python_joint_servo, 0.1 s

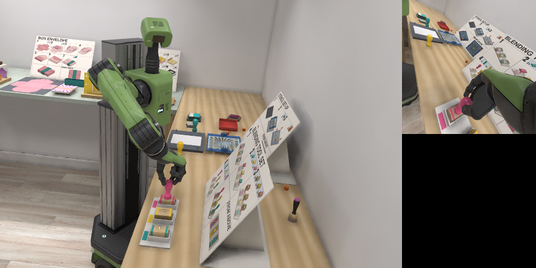R joints -38 131 72 70 81, 494 -400 102, -6 4 -100, 35 94 2, 17, tips 15 29 124, 25 61 125, 5 62 125, -10 43 56. Torso joints 510. Base. Camera 1076 -1162 675, -49 78 -39, 82 56 10
arm.servo_j([-0.658, 2.293, 1.260, 1.224, 1.410])
arm.gripper.move(0.017)
arm.move_thumb(0.015, 0.029, 0.124)
arm.move_index(0.025, 0.061, 0.125)
arm.move_middle(0.005, 0.062, 0.125)
arm.move_ring(-0.010, 0.043, 0.056)
torso.move(0.510)
base.move(0.000, 0.000, 0.000)

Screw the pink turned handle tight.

arm.servo_j([-0.659, 2.269, 1.278, 1.175, 1.524])
arm.gripper.move(0.002)
arm.move_thumb(0.020, 0.059, 0.112)
arm.move_index(0.022, 0.049, 0.121)
arm.move_middle(0.005, 0.045, 0.116)
torso.move(0.515)
